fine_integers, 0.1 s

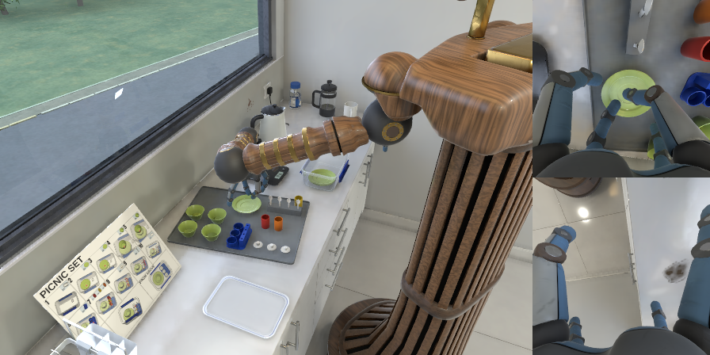R 606 -425 120, -1 2 -100, 90 -43 -2, 195, tips 0 -110 179, 146 0 158, 0 110 179, -146 0 157. L 667 306 66, 0 0 -100, -100 1 0, 12, tips 0 17 179, 58 0 179, 0 -15 179, -108 0 179. Base. Camera -478 1032 1102, 67 -47 -57, -59 -81 -2
60648,-42469,11987,-26399,-16627,13,19540,0,-10956,17915,14554,9,15781,40,10958,17878,-14603,39,15728,66715,30599,6557,22123,-22302,-21,1221,0,1689,17877,5755,-7,17861,-24,-1492,17894,-10758,-21,17883,0,0,0

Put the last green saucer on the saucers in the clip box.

60666,-42460,11979,-26403,-16630,11,19540,0,-11015,17919,14476,35,15825,40,10991,17922,-14527,40,15802,66744,30416,3577,22140,-22318,-2,1186,0,1697,17878,5767,-5,17854,-35,-1500,17881,-10747,-21,17892,-9,19,5
